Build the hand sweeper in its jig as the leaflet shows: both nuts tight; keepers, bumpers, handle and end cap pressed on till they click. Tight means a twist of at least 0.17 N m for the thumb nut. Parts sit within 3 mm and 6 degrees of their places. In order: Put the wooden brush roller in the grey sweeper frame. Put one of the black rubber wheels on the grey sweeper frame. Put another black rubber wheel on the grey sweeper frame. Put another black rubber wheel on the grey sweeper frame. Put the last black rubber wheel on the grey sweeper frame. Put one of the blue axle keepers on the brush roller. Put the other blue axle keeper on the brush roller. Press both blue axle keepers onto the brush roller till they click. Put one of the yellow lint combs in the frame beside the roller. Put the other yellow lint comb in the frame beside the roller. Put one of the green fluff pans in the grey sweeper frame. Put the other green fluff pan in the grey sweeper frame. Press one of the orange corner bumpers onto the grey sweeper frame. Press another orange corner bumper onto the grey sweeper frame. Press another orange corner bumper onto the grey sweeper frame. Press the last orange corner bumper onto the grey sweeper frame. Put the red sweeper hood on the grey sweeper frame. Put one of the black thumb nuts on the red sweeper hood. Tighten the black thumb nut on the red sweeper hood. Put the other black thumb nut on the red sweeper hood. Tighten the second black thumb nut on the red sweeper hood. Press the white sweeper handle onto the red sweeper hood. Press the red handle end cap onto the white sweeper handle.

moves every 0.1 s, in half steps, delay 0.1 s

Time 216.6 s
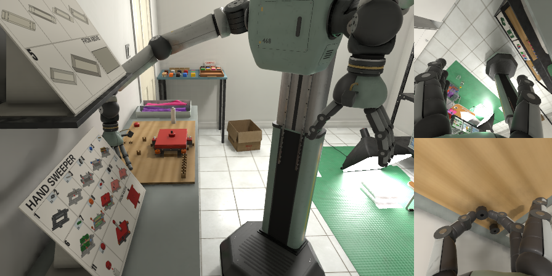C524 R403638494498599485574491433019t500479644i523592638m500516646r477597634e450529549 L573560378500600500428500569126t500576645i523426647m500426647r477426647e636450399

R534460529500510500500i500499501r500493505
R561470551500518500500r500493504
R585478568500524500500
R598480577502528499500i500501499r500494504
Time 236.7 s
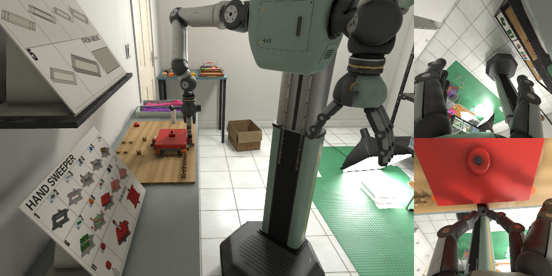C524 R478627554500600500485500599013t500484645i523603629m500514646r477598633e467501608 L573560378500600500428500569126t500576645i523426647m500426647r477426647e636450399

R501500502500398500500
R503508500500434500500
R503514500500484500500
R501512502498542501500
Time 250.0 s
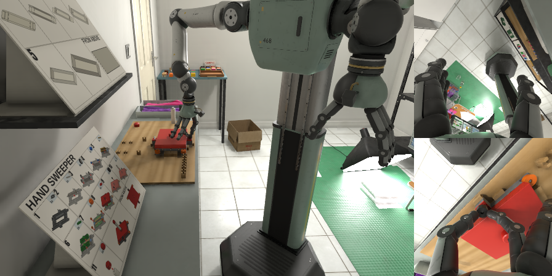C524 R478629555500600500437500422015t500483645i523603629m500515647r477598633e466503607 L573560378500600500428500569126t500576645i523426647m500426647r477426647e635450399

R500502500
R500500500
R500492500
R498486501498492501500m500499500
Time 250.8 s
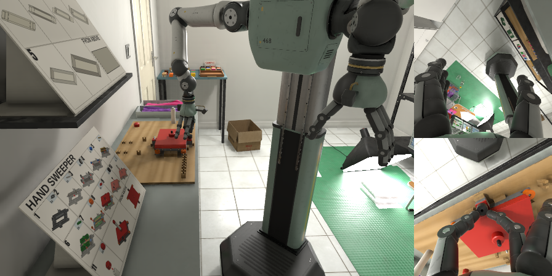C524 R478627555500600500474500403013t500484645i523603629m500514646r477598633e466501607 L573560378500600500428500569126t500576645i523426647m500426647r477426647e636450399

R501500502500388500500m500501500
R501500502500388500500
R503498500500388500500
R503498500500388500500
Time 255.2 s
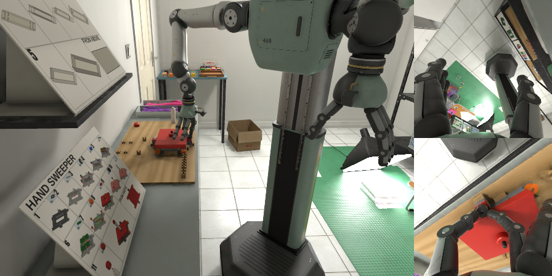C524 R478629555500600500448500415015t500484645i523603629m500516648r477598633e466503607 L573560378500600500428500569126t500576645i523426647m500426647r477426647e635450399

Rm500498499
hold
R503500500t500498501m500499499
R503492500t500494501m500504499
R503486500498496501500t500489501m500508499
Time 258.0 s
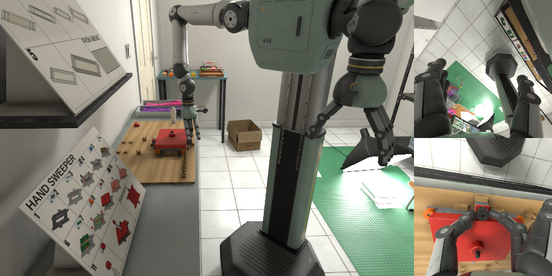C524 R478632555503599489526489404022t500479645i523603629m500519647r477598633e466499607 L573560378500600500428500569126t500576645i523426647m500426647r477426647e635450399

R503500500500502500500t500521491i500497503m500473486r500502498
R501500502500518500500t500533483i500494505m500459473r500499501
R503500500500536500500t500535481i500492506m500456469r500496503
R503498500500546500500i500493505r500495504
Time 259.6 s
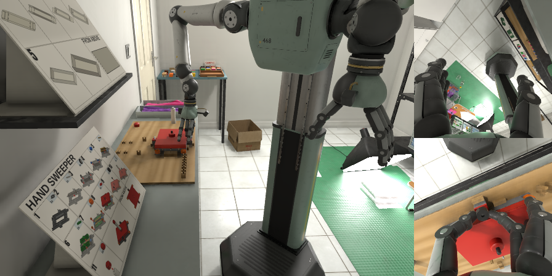C524 R478632555497599490475489404020t500480645i523581643m500517647r477587641e466499607 L573560378500600500428500569126t500576645i523426647m500426647r477426647e635450399

R501498502500450500500t500501499m500501499
R500498500500442500500t500498499m500503499
R500498500500446500500t500497499m500504499
R500498500500462500500t500497499m500503500
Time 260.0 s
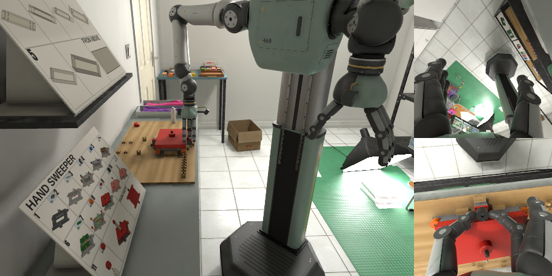C524 R478632555501599489508489401023t500478644i523584642m500519646r477588641e466499607 L573560378500600500428500569126t500576645i523426647m500426647r477426647e635450399

R503498500500480500500t500498500
Ri500508495m500502501r500506496
hold
Rt500500501m500501500
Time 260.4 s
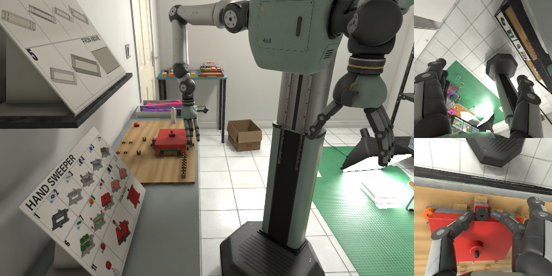C524 R478632554503599489526489404029t500476644i523585642m500522646r477589640e466499607 L573560378500600500428500569126t500576645i523426647m500426647r477426647e636450399

R501500502t500499501i500513490m500498500r500511491
Rt500503501m500495500
R503500503t500504500
Rm500495500
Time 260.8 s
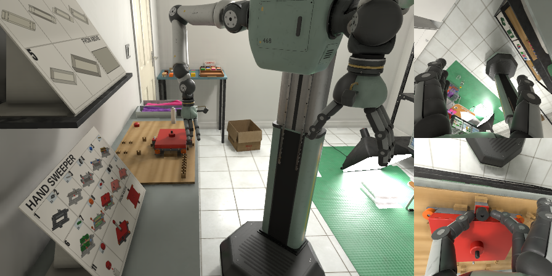C524 R478632555503599489526489404029t500475645i523598633m500521647r477599632e466499607 L573560378500600500428500569126t500576645i523426647m500426647r477426647e636450399

Rt500505500m500495500
Rm500499500
Rt500505498m500490496
Rt500517493i500496503m500471486r500497503
Rt500528485i500494505m500457472r500494505
Rt500531483i500494505m500454468
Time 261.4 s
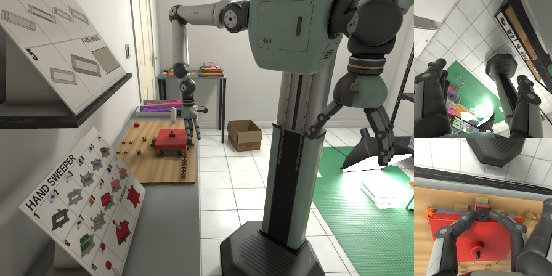C524 R478632555503599489526489404020t500480645i523601630m500517646r477602630e466499607 L573560378500600500428500569126t500576645i523426647m500426647r477426647e636450399

Rt500531483i500494505r500494505
Ri500493505r500494505
Ri500493504r500494505
Ri500493504r500494504
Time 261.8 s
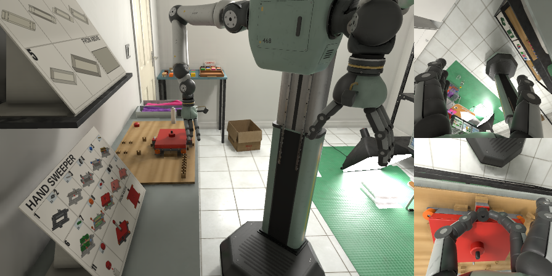C524 R478632555503599489526489404018t500481644i523594636m500516646r477595635e466499607 L573560378500600500428500569126t500576645i523426647m500426647r477426647e636450399

Ri500493504r500496503
Ri500494504r500497502
R503496500500504500500i500494503r500496502
R503496500500518500500i500494503r500499501
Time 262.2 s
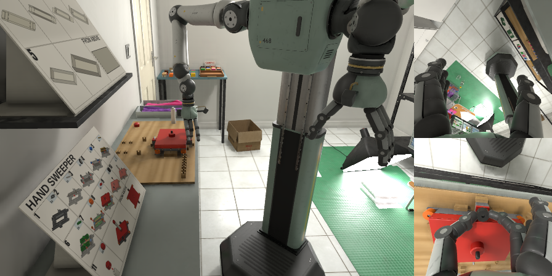C524 R478632555503599489526489404018t500481644i523586641m500516646r477590640e466499607 L573560378500600500428500569126t500576645i523426647m500426647r477426647e636450399

R503498500500534500500i500494503r500498501
R503498500500544500500m500454468r500497501
R503498500500550500500i500497502r500498501
R503498500500552500500r500497501
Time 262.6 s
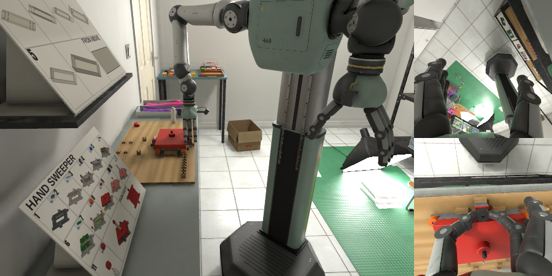C524 R478632555501599489505489401018t500481644i523579644m500516646r477586642e466499607 L573560378500600500428500569126t500576645i523426647m500426647r477426647e636450399

R503496500500548500500r500496502
R504496499500530500500
Rr500496502
R503498500
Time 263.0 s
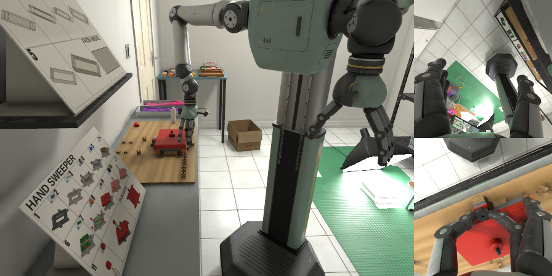C524 R478632555497599490474489404017t500481644i523578645m500516646r477582643e466499607 L573560378500600500428500569126t500576645i523426647m500426647r477426647e636450399

hold
Rt500523489m500464479
R503498500500498500500t500508497m500486495
R503498500500494500500t500499500m500500501r500501500
R503498500498484501500m500501500
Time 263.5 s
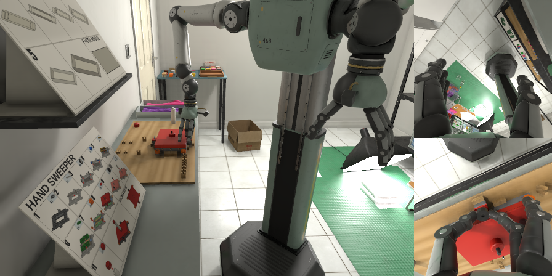C524 R478632555497599490474489404018t500481644i523578645m500516646r477580644e466499607 L573560378500600500428500569126t500576645i523426647m500426647r477426647e636450399

R503498500498468501500
R501500502500452500500t500500499m500500499
R501500502500442500500t500498500m500502499
R500498500500446500500t500497500m500502499
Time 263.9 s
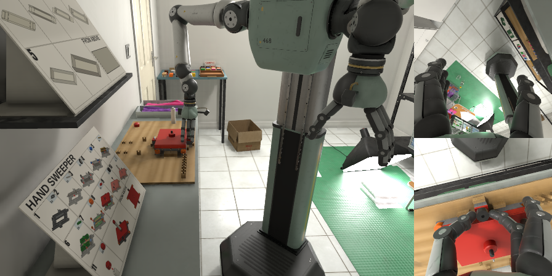C524 R478632555499599489496489401023t500479644i523578645m500519647r477581644e466499607 L573560378500600500428500569126t500576645i523426647m500426647r477426647e635450399

R501498502500462500500t500497500m500502499
R503498500500480500500i500506497m500503500r500505497
Rt500499501i500514492r500511494
Ri500514492m500502501r500512493
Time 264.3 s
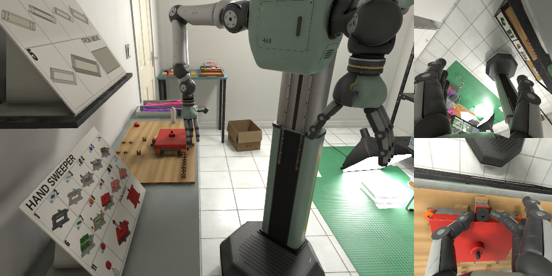C524 R478632555503599489526489404028t500476644i523578645m500521646r477581644e466499607 L573560378500600500428500569126t500576645i523426647m500426647r477426647e635450399

R501500502500500500500i500513492m500502501r500511492
Ri500512492r500507494
Rt500501500i500511491m500499500r500510492
R501498502t500504500m500495500
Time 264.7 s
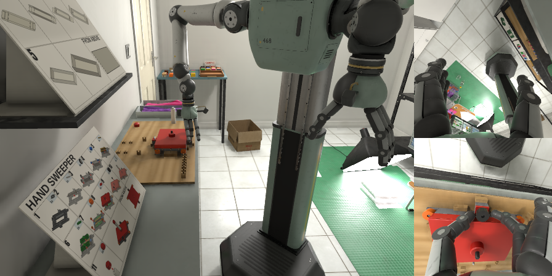C524 R478632555503599489526489404030t500475645i523595635m500523647r477593637e466499607 L573560378500600500428500569126t500576645i523426647m500426647r477426647e636450399

R500496500t500505500
Rm500495500
Rt500505500m500495500
Rt500499500m500495500
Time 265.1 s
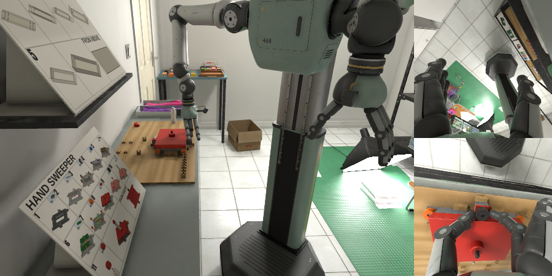C524 R478632555503599489526489404022t500479645i523598633m500519647r477601631e466499607 L573560378500600500428500569126t500576645i523426647m500426647r477426647e636450399

Rt500506498m500491497r500501499
Rt500518492i500502499m500473487r500499501
R501500502500502500500t500530485i500499501m500459474r500496504
R501498502500518500500t500533482i500495504m500456469r500493506
R501498502500534500500i500493505m500455468r500492506
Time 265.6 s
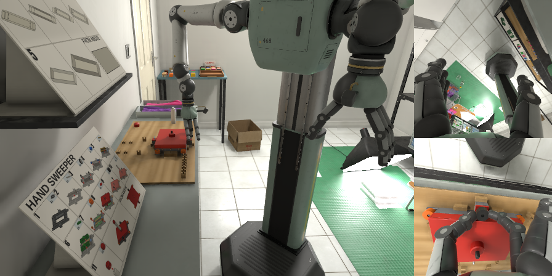C524 R478632555503599489524489404017t500481644i523598633m500516646r477599633e466499607 L573560378500600500428500569126t500576645i523426647m500426647r477426647e635450399

R503498500500544500500i500493505
R503496500500550500500i500495504r500494504
R503498500500552500500i500493504r500494504
R503498500500548500500r500493504
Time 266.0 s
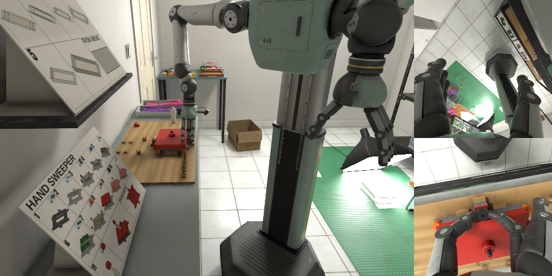C524 R478632555499599489491489401017t500481644i523591639m500516646r477591638e466499607 L573560378500600500428500569126t500576645i523426647m500426647r477426647e636450399

R503498500498532501500
Ri500495502r500496502
Ri500495503r500495502
Ri500494503r500495502
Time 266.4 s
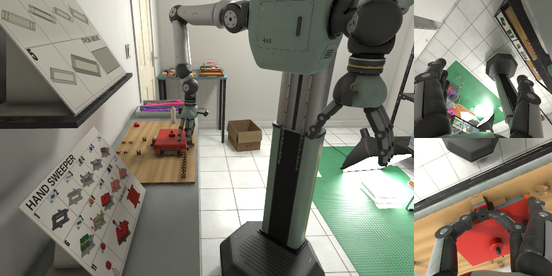C524 R478632555497599489474489404017t500481644i523583642m500516646r477584642e466499607 L573560378500600500428500569126t500576645i523426647m500426647r477426647e635450399

Rt500524489i500497502m500464479r500497501
R503498500500500500500t500509497i500501499m500486495r500502499
R503498500500496500500t500499500i500503498m500500501r500504498
R503498500500484500500m500501500
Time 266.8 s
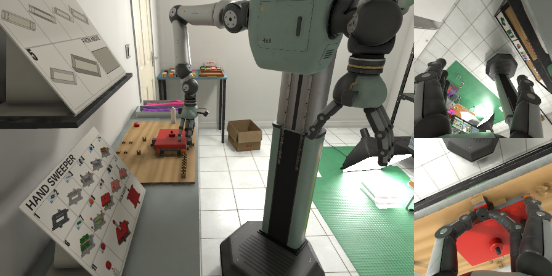C524 R478632555497599489475489404019t500481644i523580644m500517647r477581643e466499607 L573560378500600500428500569126t500576645i523426647m500426647r477426647e635450399

R503498500500468500500t500499500i500502499
R501498502500452500500m500500499r500501500
R501498502500442500500t500498499m500502499
R500498500500448500500t500496499m500504499
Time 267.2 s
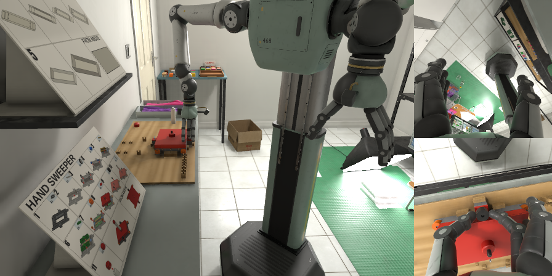C524 R478632555500599489502489401023t500479644i523583643m500519647r477584642e466499607 L573560378500600500428500569126t500576645i523426647m500426647r477426647e635450399

R500498500500462500500
R501498502500478500500m500502500
Rt500499501i500509494m500502501r500509494
hold
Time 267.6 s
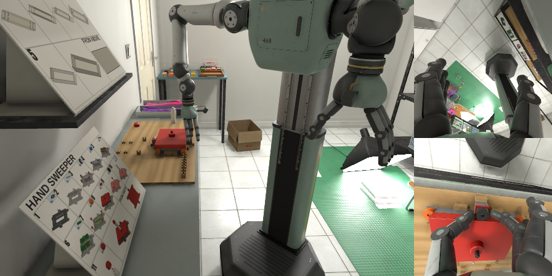C524 R478632555503599489527488404029t500475644i523583643m500522646r477584642e466499607 L573560378500600500428500569126t500576645i523426647m500426647r477426647e635450399

hold
Ri500514490m500498500r500513490
R503500500t500503501m500495500
R504500502t500504501m500495500
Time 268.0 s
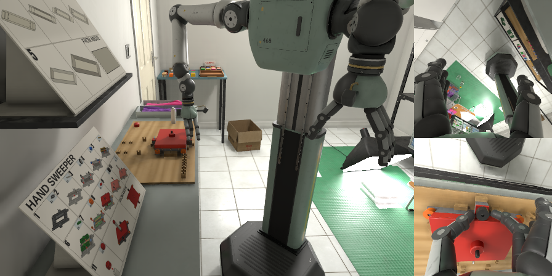C524 R478632555503599489526489404029t500476644i523597634m500522647r477597634e466498607 L573560378500600500428500569126t500576645i523426647m500426647r477426647e636450399

Rt500504500m500495500
Rt500505500m500495500
Rt500501500m500499500
Rt500513496i500498502m500481492r500497502
Rt500525488i500494505m500464479r500494505
Rt500533481m500453467r500494505
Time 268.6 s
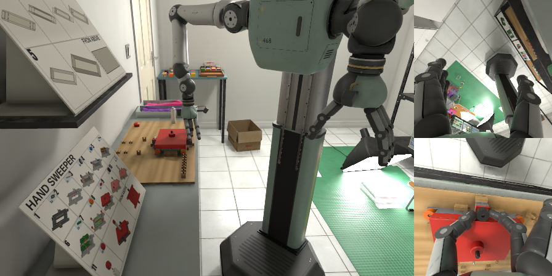C524 R478632555503599489526489404021t500479645i523602629m500518647r477602629e466499607 L573560378500600500428500569126t500576645i523426647m500426647r477426647e636450399

Rt500532482i500494505m500455468r500494505
Ri500494505m500454468r500494505
Ri500494505r500493505
Ri500493505r500493504
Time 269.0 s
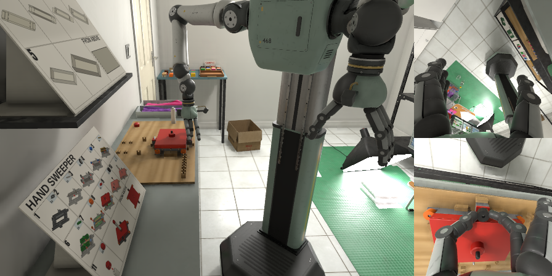C524 R478632555503599489526489404018t500482644i523596635m500517646r477595635e466499607 L573560378500600500428500569126t500576645i523426647m500426647r477426647e636450399

Rr500493504
R502496499500504500500r500493504
R502496499500518500500i500498501r500493504
R502496499500536500500i500497501r500493504
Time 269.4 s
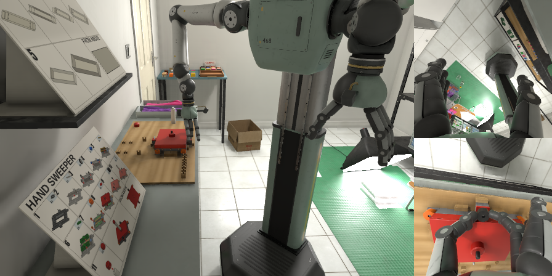C524 R478632555503599489526489404018t500482644i523589640m500517646r477587640e466499607 L573560378500600500428500569126t500576645i523426647m500426647r477426647e635450399

R502498499501546502500i500497502r500493503
R499498498500550503500i500496502
R497498500498552501500t500530484i500495503
R498498501500548500500i500498501
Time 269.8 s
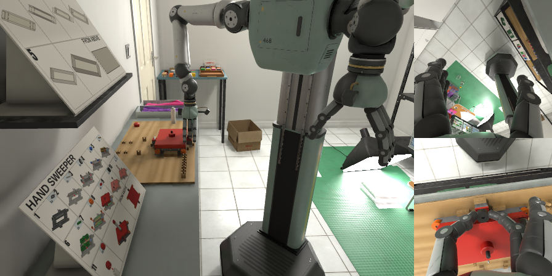C524 R479632555499599489496489401017t500482644i523586642m500516646r477578645e466499607 L573560378500600500428500569126t500576645i523426647m500426647r477426647e635450399

R500498500500530500500i500498501
hold
hold
Rt500523489i500499500m500463479
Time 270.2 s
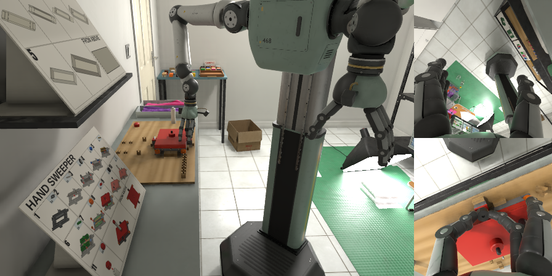C524 R478632555497599490474489404017t500482644i523583643m500516646r477578645e466499607 L573560378500600500428500569126t500576645i523426647m500426647r477426647e635450399

Rt500508497i500500499m500486495
Rt500499500i500501500m500500501
R501496502m500501500
hold
R503498500500502500500t500500499m500500499
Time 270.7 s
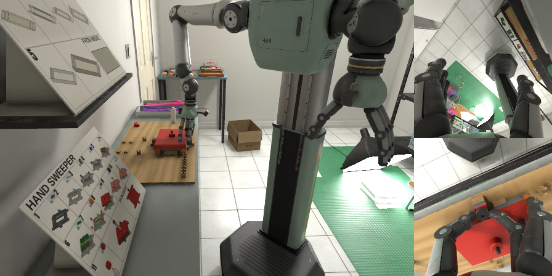C524 R478632555497599489474489404021t500479644i523584643m500518647r477578645e466499607 L573560378500600500428500569126t500576645i523426647m500426647r477426647e635450399

Rt500498499i500501499m500502499r500502499
Rt500493500i500507495m500508499r500509496
Rt500490501i500512492m500510500r500513493
Ri500515490m500507500r500517490
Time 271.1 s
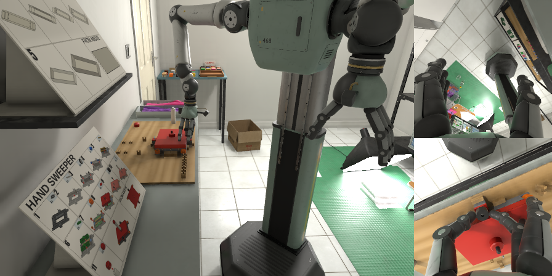C524 R478632555497599489473489404026t500477644i523584643m500521646r477580644e466499607 L573560378500600500428500569126t500576645i523426647m500426647r477426647e635450399

Rt500496501i500512491r500516490
Ri500508493r500512491
Ri500505496r500507494
R503498503r500504497
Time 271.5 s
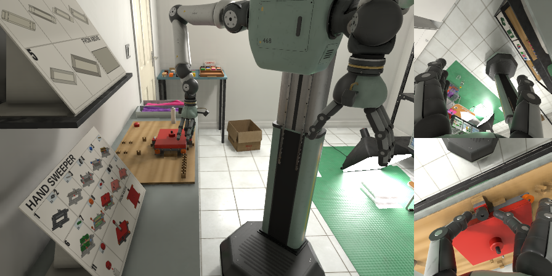C524 R478632555497599489473489404040t500470645i523599632m500527646r477598633e466499607 L573560378500600500428500569126t500576645i523426647m500426647r477426647e636450399

R501494502i500502498
R503478500r500501499
R502464499
R496460498498498501500
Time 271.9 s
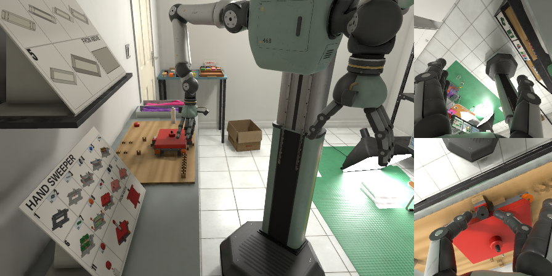C524 R478630555497599489473489404040t500470645i523602630m500528646r477602629e466497607 L573560378500600500428500569126t500576645i523426647m500426647r477426647e636450399

R490462490498494501500
R472472476498484504500
R454484460495476507500
R434496443494466508500
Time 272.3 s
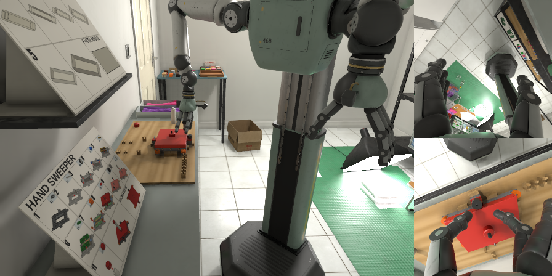C524 R475622552496599488479488403040t500470645i523602629m500528646r477602629e466490606 L573560378500600500428500569126t500576645i523426647m500426647r477426647e635450399

R419504430493458511500
R416506427493456514500
R417504426490454513500
R416502424490454513500
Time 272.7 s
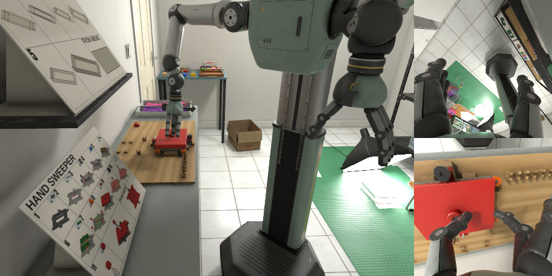C524 R459622538493598481509482402040t500471645i523602629m500528646r477602629e465500606 L573560378500600500428500569126t500576645i523426647m500426647r477426647e635450399

R418502423493456514500
R421506423493456514500
R419510421492454512500
R419510421492454512500
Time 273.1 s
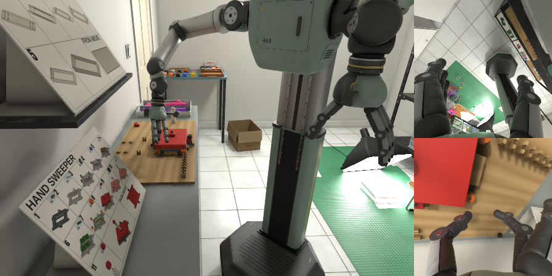C524 R440624520492596472543478412040t500471645i523602629m500528646r477602629e465518603 L573560378500600500428500569126t500576645i523426647m500426647r477426647e636450399

R416508421492454515500
R415506420492454515500
R419504424493454514500
R419504427493454514500
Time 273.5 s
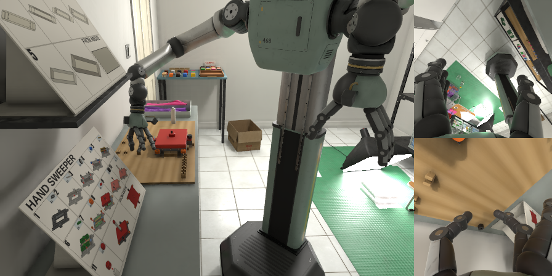C524 R422626502495593464572478434040t500471645i523602629m500528646r477602629e462534589 L573560378500600500428500569126t500576645i523426647m500426647r477426647e636450399

R419504427493456514500
R423506432492460512500
R429508437493464511500
R451518457496474508500e479480387
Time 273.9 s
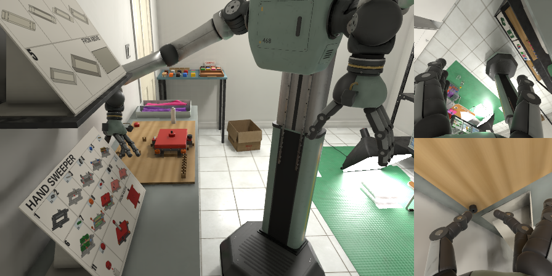C524 R405627486500590457591482463040t500471645i523602629m500528646r477602629e456539565 L573560378500600500428500569126t500576645i523426647m500426647r477426647e636450399

R472526476498486507500
R485530494499494506500
R498528501
R501516504
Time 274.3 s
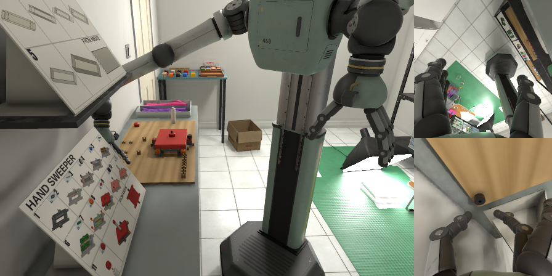C524 R397633479503589455596485477040t500471645i523602629m500528646r477602629e454537546 L573560378500600500428500569126t500576645i523426647m500426647r477426647e636450399

hold
hold
hold
hold
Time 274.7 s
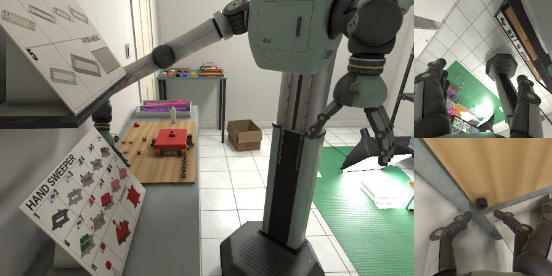C524 R397635479502589455596486476040t500471645i523602629m500528646r477602629e454538543 L573560378500600500428500569126t500576645i523426647m500426647r477426647e636450399

hold
hold
R505498503
hold
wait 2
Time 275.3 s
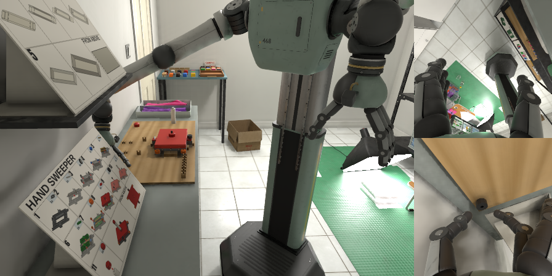C524 R397635479502590455596486476040t500471645i523602629m500528646r477602629e454538544 L573560378500600500428500569126t500576645i523426647m500426647r477426647e636450399

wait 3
R506508501t500504500m500497501
R507520499t500505500m500496501
R508522501t500505500m500496500
R507514502t500505500m500494500
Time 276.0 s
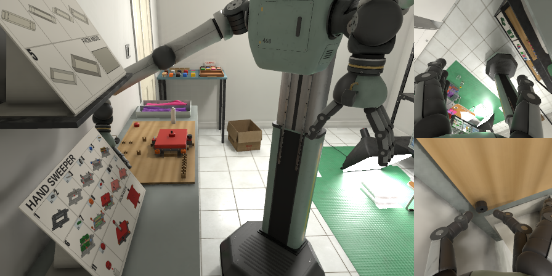C524 R397638479502589455596486476036t500473645i523602629m500526647r477602629e455539542 L573560378500600500428500569126t500576645i523426647m500426647r477426647e636450399

R505508503t500505500m500494500
R503500503t500505500
Rt500505500m500494500
Rt500505500m500494500
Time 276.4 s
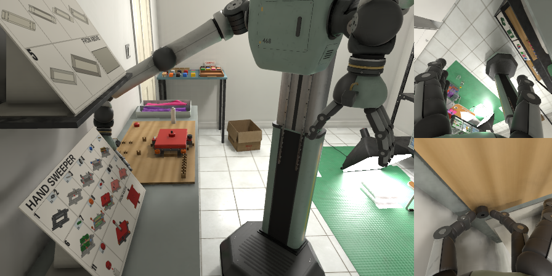C524 R398640479502589455596486476024t500478645i523602629m500520647r477602629e455540540 L573560378500600500428500569126t500576645i523426647m500426647r477426647e636450399

Rt500502499m500496498
Rt500506498i500498502m500490496r500497502
Rt500509496i500495504m500485493r500495504
R506494501t500511496i500494505m500484494r500494505
